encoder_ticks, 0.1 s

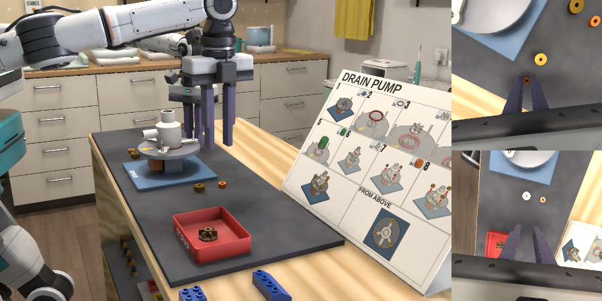R joints 105 11 -100 27 -77 100 -99, 636 -220 148, 0 0 -100, 91 42 0, 29. L joints 100 17 -105 63 -76 84 -77, 578 124 33, 0 0 -100, -87 50 0, 16. Torso joints 305. Camera 613 -1081 416, 4 95 -32, 100 -4 0
3247,2176,914,2357,1171,3191,919,29,3186,2246,858,2763,1181,3007,1176,16,305

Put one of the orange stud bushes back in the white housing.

3247,2176,914,2357,1171,3191,919,29,3198,2243,864,2758,1186,3022,1176,12,305
